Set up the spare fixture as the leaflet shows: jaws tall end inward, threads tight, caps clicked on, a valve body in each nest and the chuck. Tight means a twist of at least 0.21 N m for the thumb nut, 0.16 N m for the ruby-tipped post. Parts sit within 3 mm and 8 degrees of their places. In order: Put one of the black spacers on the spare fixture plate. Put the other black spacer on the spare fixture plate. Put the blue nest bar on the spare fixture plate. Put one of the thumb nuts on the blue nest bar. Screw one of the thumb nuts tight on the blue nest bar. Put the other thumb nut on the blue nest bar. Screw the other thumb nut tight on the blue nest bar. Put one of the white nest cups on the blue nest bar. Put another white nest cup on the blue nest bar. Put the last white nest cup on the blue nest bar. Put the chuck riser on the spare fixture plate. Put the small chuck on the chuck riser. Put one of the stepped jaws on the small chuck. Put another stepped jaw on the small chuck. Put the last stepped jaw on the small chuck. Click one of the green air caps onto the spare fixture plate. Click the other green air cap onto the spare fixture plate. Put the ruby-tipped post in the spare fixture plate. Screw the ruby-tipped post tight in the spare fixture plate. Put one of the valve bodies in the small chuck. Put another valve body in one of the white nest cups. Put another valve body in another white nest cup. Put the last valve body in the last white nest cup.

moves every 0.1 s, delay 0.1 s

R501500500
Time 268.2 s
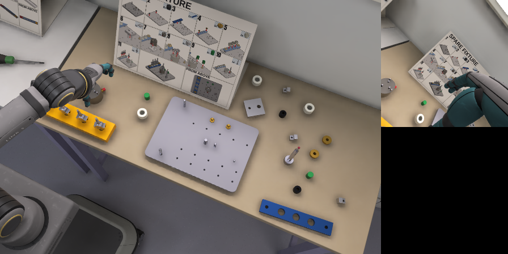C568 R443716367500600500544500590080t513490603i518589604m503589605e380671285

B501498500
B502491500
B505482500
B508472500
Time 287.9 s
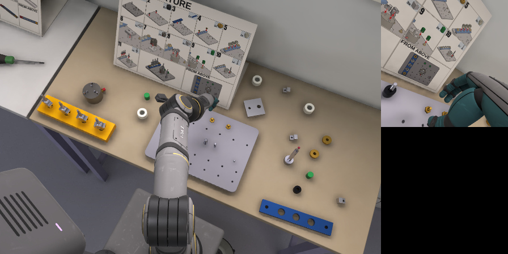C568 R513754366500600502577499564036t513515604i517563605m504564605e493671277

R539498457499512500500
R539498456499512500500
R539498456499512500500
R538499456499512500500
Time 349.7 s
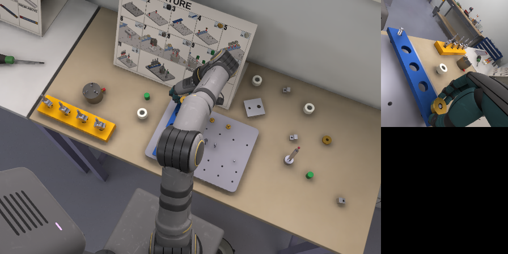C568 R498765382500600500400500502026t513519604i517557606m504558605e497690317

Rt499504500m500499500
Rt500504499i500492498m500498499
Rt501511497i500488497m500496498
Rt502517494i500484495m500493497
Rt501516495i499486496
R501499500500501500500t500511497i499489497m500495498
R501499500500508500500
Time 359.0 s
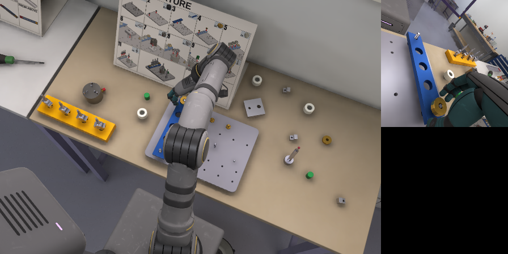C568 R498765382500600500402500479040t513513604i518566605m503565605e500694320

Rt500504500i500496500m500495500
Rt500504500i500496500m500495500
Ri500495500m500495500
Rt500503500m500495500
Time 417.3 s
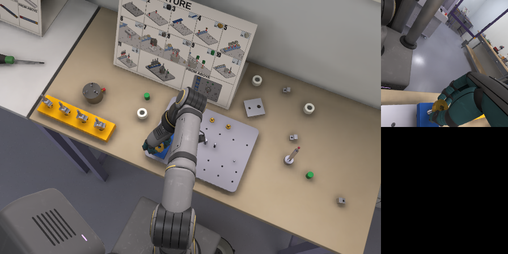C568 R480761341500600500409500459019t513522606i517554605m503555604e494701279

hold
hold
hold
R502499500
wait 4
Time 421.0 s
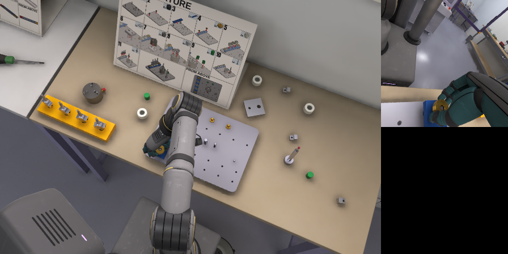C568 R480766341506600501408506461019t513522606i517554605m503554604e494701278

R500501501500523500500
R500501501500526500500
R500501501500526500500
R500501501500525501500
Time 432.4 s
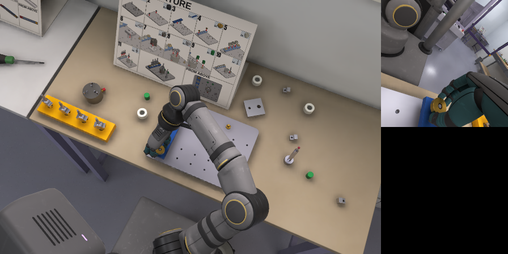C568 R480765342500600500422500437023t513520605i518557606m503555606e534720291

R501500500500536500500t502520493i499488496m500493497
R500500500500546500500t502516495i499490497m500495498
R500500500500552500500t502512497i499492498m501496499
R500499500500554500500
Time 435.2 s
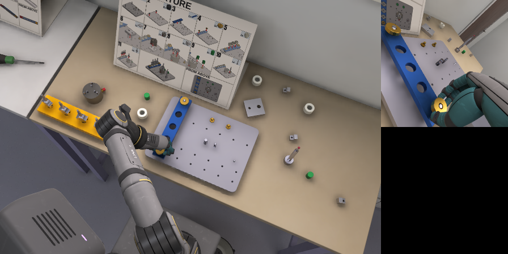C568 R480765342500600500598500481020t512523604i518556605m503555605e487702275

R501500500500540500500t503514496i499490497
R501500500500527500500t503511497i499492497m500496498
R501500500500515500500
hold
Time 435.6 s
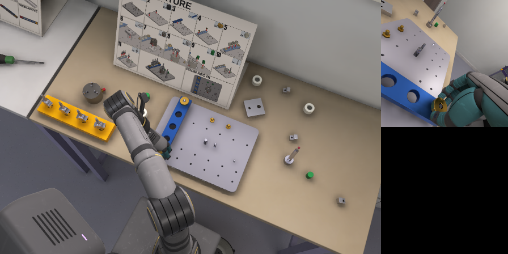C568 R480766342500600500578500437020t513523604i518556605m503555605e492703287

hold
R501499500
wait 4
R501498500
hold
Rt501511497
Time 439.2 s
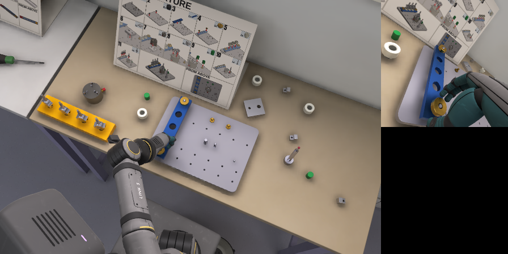C568 R480765342500600499570501572040t513513605i518565605m504565605e485705249

R501499500501436500500
R501499501501436500500e555508492
R502500501500436500500
R502500501500436500500
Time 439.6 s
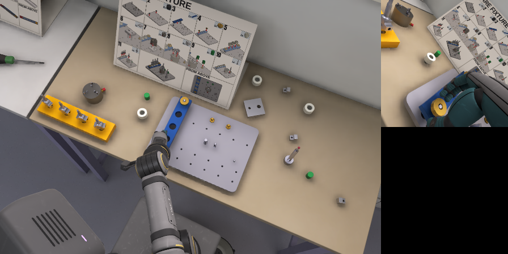C568 R480765342500600500505500600040t513513605i518565605m504565605e497709240

R502501501500437500500
R502501501500437500500e560509535
R502501501501436500500
R501501501501436500500
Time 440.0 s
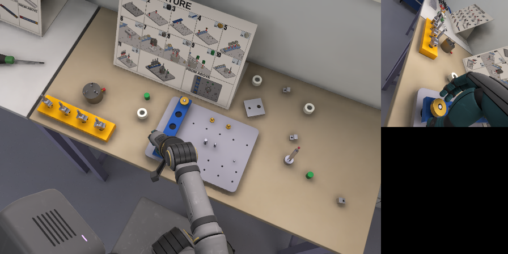C568 R480765342500600500439500579040t513513605i518565605m504565605e517711246

R501501501500436500500
R501500501500436500500e529510562
R501500501500436500500
R501500501500436500500
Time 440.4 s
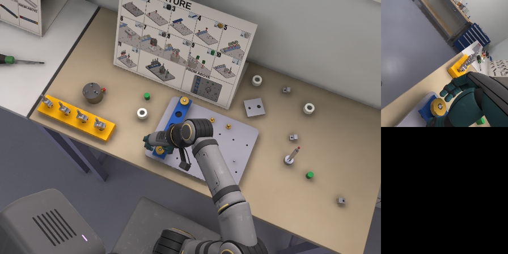C568 R480765342500600500402500520040t513513605i518565605m504565605e531714263

R500501501500436500500
R500500501500443500500
R499500500500455500500
R500500500500471500500
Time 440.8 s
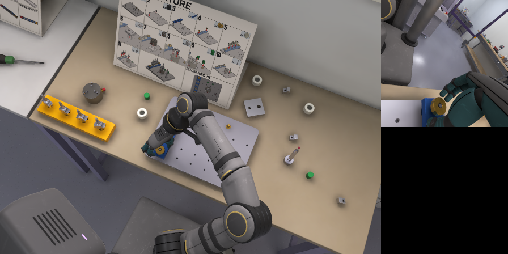C568 R481765342499600500415500448040t513513605i518565605m504565605e535720288

R500500499500485499500
R500500500
hold
R500500500500500500500
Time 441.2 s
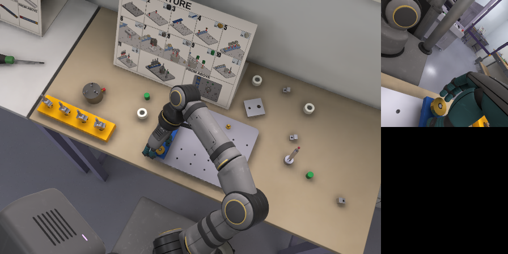C568 R480765342500600500422500437040t513513605i518565605m504565605e534720291

hold
Rt500504500i500498500m500497500
Rt500506500i500495500m500495500
Rm500495500
Rt500505500i500496500m500495500
Rt500504500i500496500m500495500
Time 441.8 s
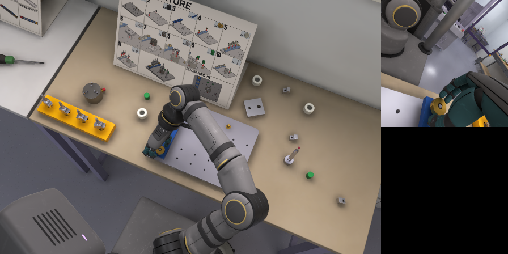C568 R480765342500600500422500437031t513517605i518561605m504561605e534720291

Rt500504500i500496500m500495500
Rt500505500i500496500m500495500
Rt500500499i500496500m500495500
Rt500504499i500498500m500499500
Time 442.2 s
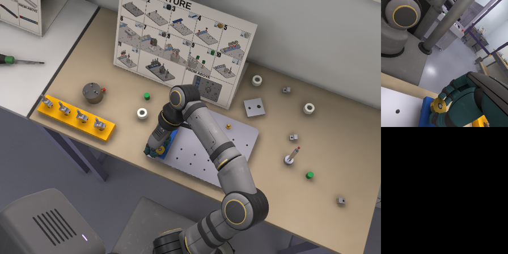C568 R480765342500600500422500437023t513520605i518557605m504555606e534720291

Rt501512497i500494498m500497498
Rt502519495i499490497m500495498
Rt502520494m500494497
R501499500500501500500i499489496m500493497
R501500500500507500500
R501500500500516500500i500488497
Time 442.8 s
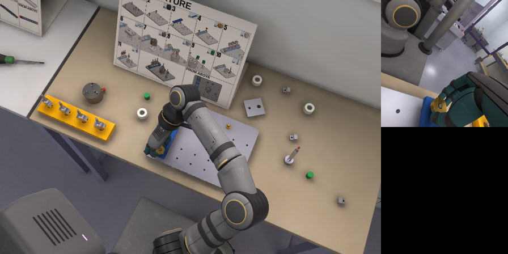C568 R480765342500600500422500437020t512523604i517556605m503555605e534720291

R501500500500530500500e504493472
R501499500500542500500t502513497i500492498m500496499
R501499500500550500500t502515496i499491497m500495498
R501500500500554500500t502517495i499489497
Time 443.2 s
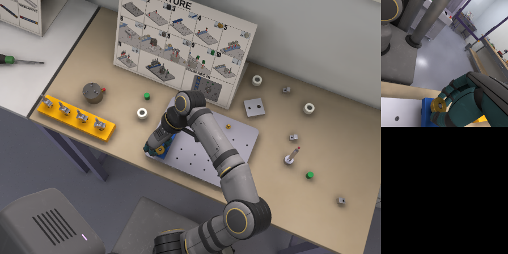C568 R480765342500600500408500460020t512522604i518556605m503555605e535719284

R500500500500555500500t502519494i499488496m501493497
R500500500500555501500m501494498
R500499500500554501500e480492446
R501500500500554500500t503519494
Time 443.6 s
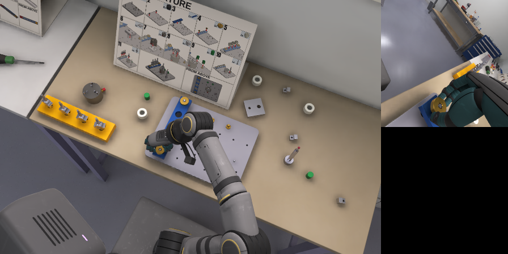C568 R480766342501600500402501519020t512522604i518556605m503555605e531714266

R500499500500554500500
R500500500500555500500
R500499500500555500500
R500499500500555500500
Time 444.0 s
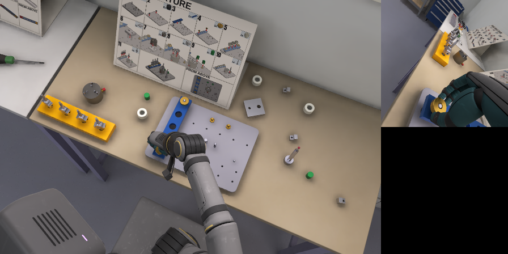C568 R480765342500600500430501572020t512522604i517556605m503555605e521711250

R500499500500554500500
R500499500501554500500e449496482
R500499501501554500500
R500499501500555500500
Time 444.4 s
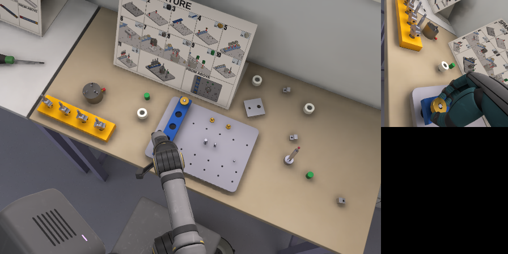C568 R480766342500600500492500600020t511523604i517556605m503555605e501709240

R500499501500555501500e458494508
R500499501500555500500
R500499501501555500500e474490526
R500499501500555500500
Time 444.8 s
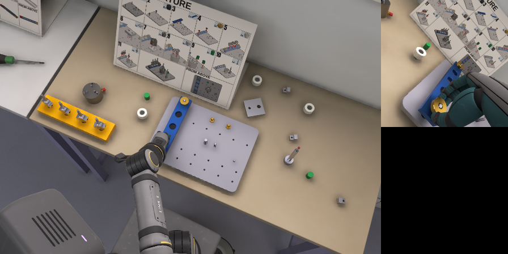C568 R480766342500600499544501590020t511523604i517556605m503555605e490708242

R500499501500555500500t505519494
R500499501500555500500
R500499501500555499500
R501499501500555500500
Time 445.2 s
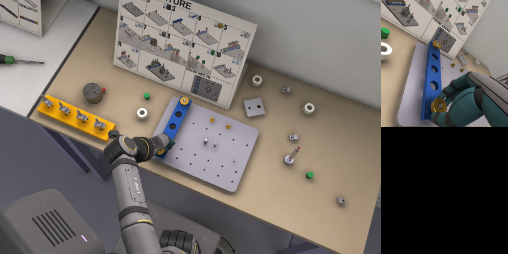C568 R480766342499600500588501548020t512523604i517556605m503555605e484704254

R501499501500555500500
R501499501500555500500
R501499501499555500500
R501499501499553500500
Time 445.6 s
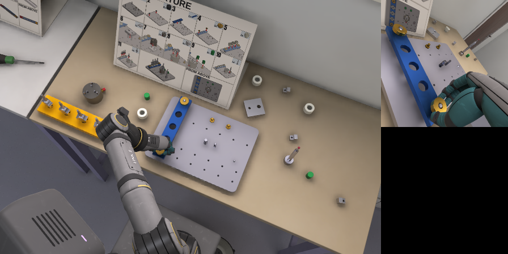C568 R480766342499600501599501489020t512523604i517556605m503555605e487701272

R501499501499545500500
R501499501499535499500
R501499501499521500500
hold
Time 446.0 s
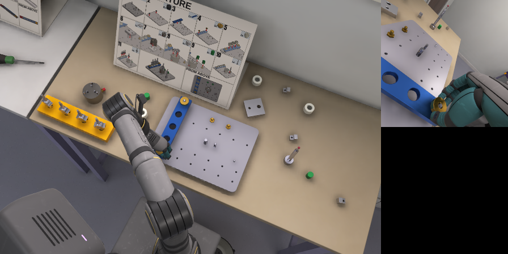C568 R480766342500600501580501440020t513523604i517556605m503555605e492703286

hold
R502499501500501500500
hold
hold
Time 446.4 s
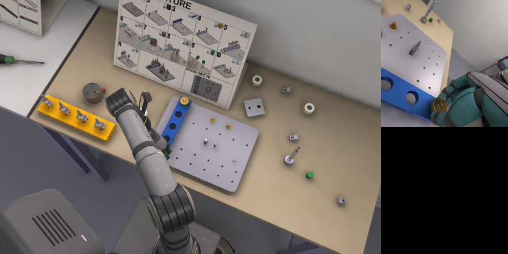C568 R480766342500600500574500433020t513523604i517556605m503555605e492703288

Rt502509498i500494499m500497499
Rt501500500i500500501m500499500
Rt500499500i500501500m500501500
Rt500499500i500501500m500502500
R501499500t500498500i500502500m500502500
Rt501498500i500503500m500503500
Rt501492500i500508500m500509500
R501499500i500506500m500508500
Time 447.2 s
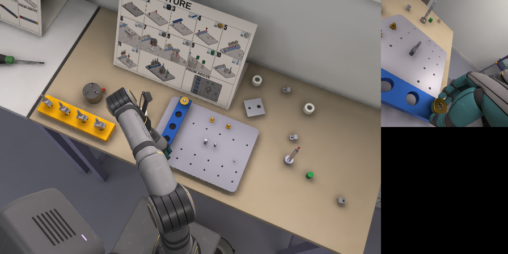C568 R480766342500600500574500433026t512520604i517559605m503558605e492703288

Rt500495500
hold
hold
hold
R501499500500496500500
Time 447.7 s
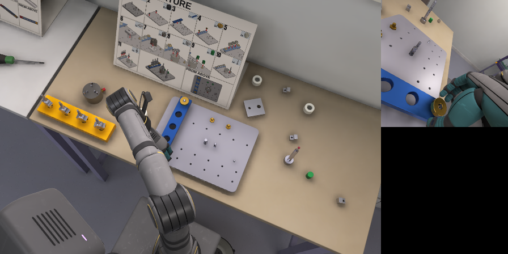C568 R480766342500600500574500433040t513513604i517565605m503566605e492703288

R501500500500489500500
R501500500500476500500
R501500500500460500500
R501499500500447500500
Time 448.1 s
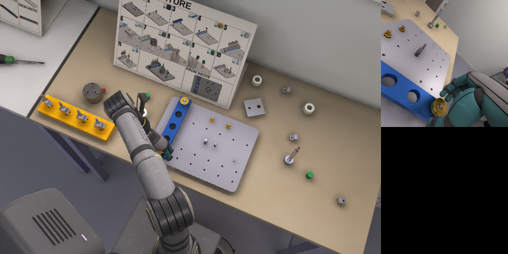C568 R480766342500600500584500445040t513513604i517565605m503566605e492703286

R501499499500439500500
R501499499500437500500
R501499500500436500500
R501499500500436500500
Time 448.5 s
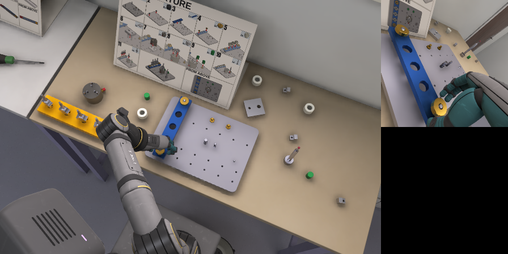C568 R480766342499600500600501508040t513513604i517565605m503566605e486701269

R501499500500436499500e505514439
R501499500501436500500
R501499500501436500500
R501499501501436500500
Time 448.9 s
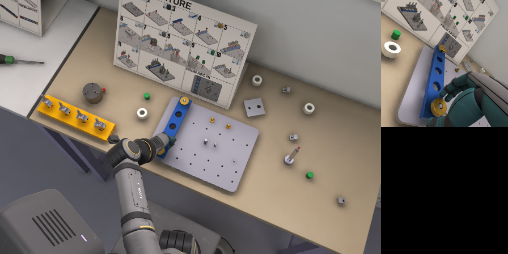C568 R480766342500600499570501572040t513513604i517565605m503566605e485705249

R501499501500436500500
R501499501500436500500
R501500501500436500500e561507504
R502500501501437500500
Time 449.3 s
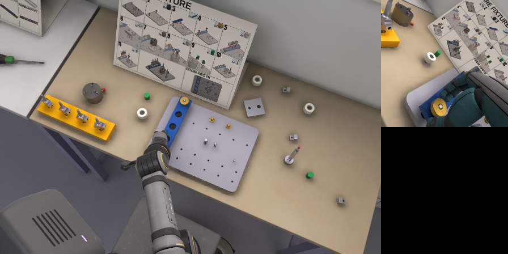C568 R480765342500600499505501600040t513513604i517565605m503566605e498709240

R502500501501437500500
R502500501500436500500
R501501501500436500500e554509544
R501501501500436500500
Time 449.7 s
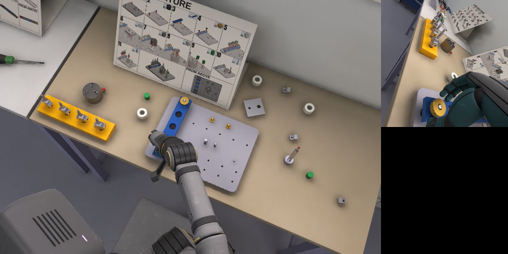C568 R480765342500600500432500573040t513513604i517565605m503566605e522712250

R501501501500436500500
R501501501500436500500e531511561
R501501500500436500500
R500501500500436500500
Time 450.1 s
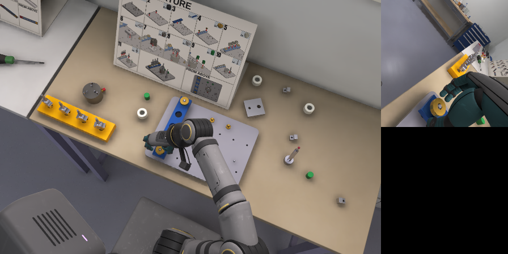C568 R480765342500600500402500520040t513513604i517565605m503566605e531714264

R500500501500436500500
R500500501500443500500
R500500501500455500500
R500500500500471500500
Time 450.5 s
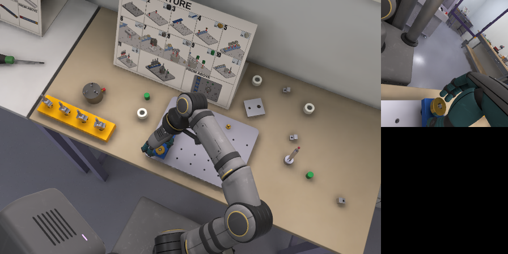C568 R481766342500600500415500448040t513513604i517565605m503566605e535720288

R500500500500485500500
hold
hold
hold
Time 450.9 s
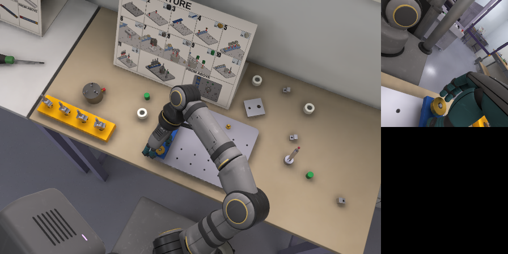C568 R480766342500600500422500437040t513513604i517565605m503566605e535721292

Rt500503500i500497500m500497500
Rt500506500i500495500m500495500
Ri500495500m500495500
Rt500505500i500495500m500495500
Rt500504500i500494500m500495500
Rt500504500i500494500m500495500
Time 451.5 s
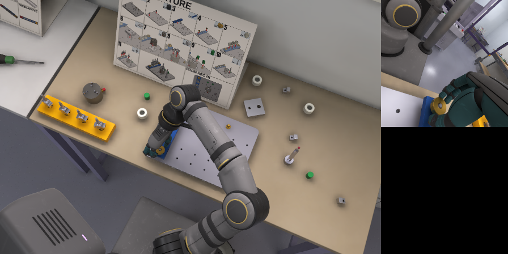C568 R480766342500600500422500437028t513519605i517559605m503560605e535721292

Rt500504500i500499500m500495500
Rt500505500m500495500
R501500500500501500500t500499500m500494500
R501500500500507500500t500504499i500494499m500498499
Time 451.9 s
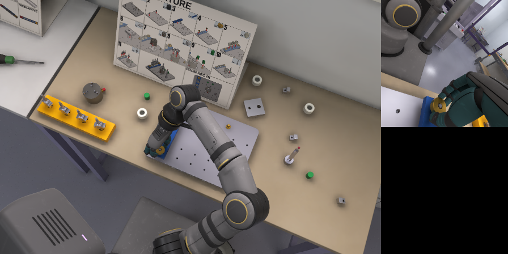C568 R480766342500600500422500437022t513522605i518558606m503555606e535721292

R501500499500516500500t501512497i500489498m500497498
R501500500500530500500t502519494i500486496m501495497
R501499500500542500500t502520494i499486496m501494497e502489459
R501499500500550500500t503520494m500493498
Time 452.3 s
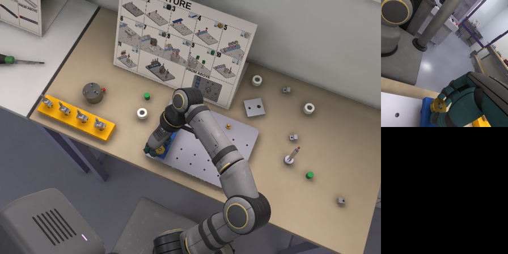C568 R480766342500600500414500449020t512522604i518556606m503554605e535720288

R501499500500554500500
R501499500500555500500t504519494i499486496
R501499500500555500500i500486495m501493497
R501500500500555500500e478492446
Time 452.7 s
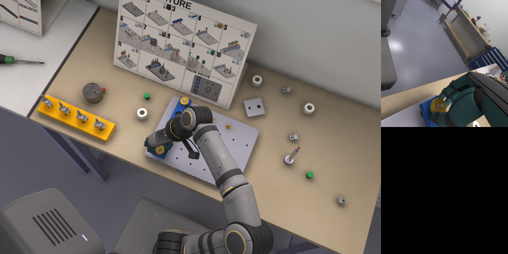C568 R480766342500600500400500504019t511523604i517556606m503554606e533715271

R501500500500555501500
R501499499500555501500
R501499499500555501500
R500499499500554500500
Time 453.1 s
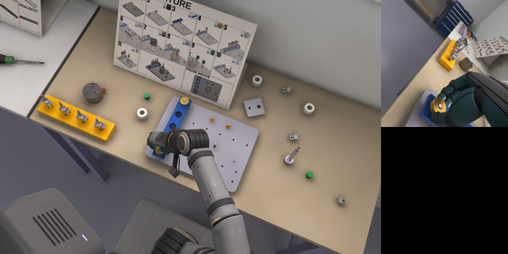C568 R480766342500600500425500566019t511523604i519555605m504554605e522712250

R500499500500554500500t505520494
R500499500500555500500
R500499500500555500500e447495481
R500499500500555500500
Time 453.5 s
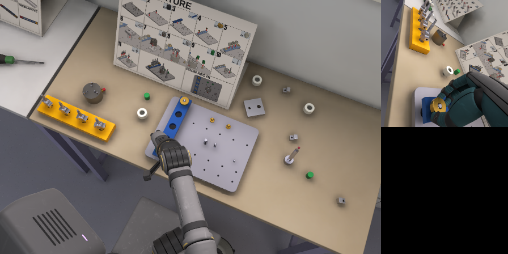C568 R481766342500600500469500595019t512523604i519556605m504554605e510710242

R500499500500555500500e454494499
R500499500500555500500
R500499500501555500500
R500499500501555499500t506520493e471490526
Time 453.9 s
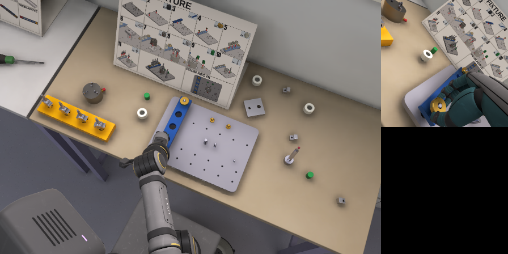C568 R481766342500600499530501596019t512523605i519556605m504554605e494708241

R500499500501555499500
R500499501500555499500
R499499501500555500500
R499499502500555500500
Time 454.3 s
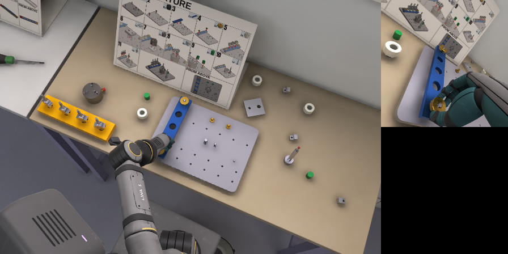C568 R481766342500600500579500561019t514523605i519556605m504553605e485705250

R500499502500555500500
R500499502500555500500
R501499502500555500500
R501499502500555500500
